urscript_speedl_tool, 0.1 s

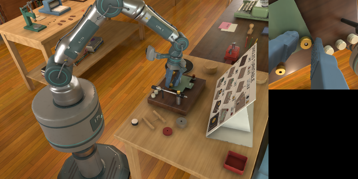R 100 803 996, -22 97 -7, -93 -24 -29, 28. Base. Camera 876, -7 63 77, 99 10 0

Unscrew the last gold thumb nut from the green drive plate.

speedl(in_tool([-0.030, -0.004, 0.000, -0.01, -0.54, 2.17]), a=5)
rq_move(174)
set_base([0.000, 0.000, 0.00])
